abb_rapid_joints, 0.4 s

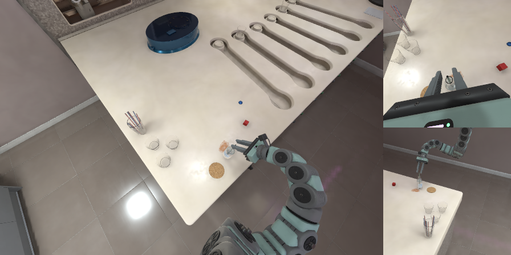R joints 85 5 28 29 102 -32 -54, 295 -376 212, 67 5 -74, 9 -100 1, 30. Torso joints 530. Base. Camera 267 -40 916, 33 -28 -90, -65 -76 0
MoveAbsJ [85.3,4.5,27.5,29.3,101.7,-31.6,-54.4], vmax, fine, tool0;
g_MoveTo 29.8;
Set_torso [529.5];
Set_base [0.0,0.0,0.0];

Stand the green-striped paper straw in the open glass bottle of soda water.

MoveAbsJ [89.4,5.9,27.0,30.2,104.8,-33.0,-50.8], vmax, fine, tool0;
g_MoveTo 69.8;
